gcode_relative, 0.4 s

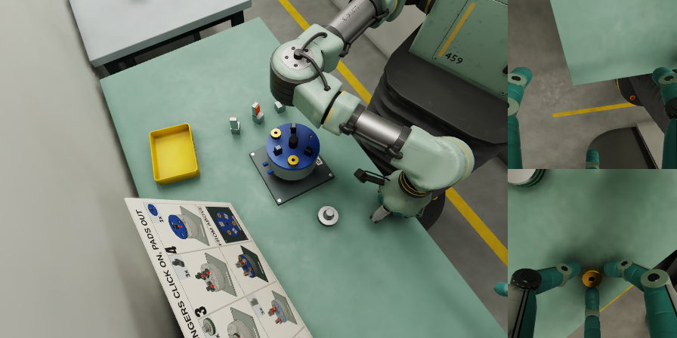R 395 50 18, 0 0 -100, -99 16 0, 33, tips 0 -24 147, 21 12 146, -21 12 146. L 487 305 217, 0 0 -100, 0 -100 0, 142, tips 0 82 147, 71 -41 147, -71 -41 147. Base. Camera 731 3 689, -28 -34 -90, -68 73 -6

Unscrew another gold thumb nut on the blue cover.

T1 G91 G1 X10.1 Y-23.6 Z46.2 A-0.1 B0.1 C-17.6 S21.6
T1 M100 (thumb) 0.0 4.4 -0.1
T1 M100 (index) -2.8 -2.2 -0.1
T1 M100 (middle) 2.9 -1.0 -0.1
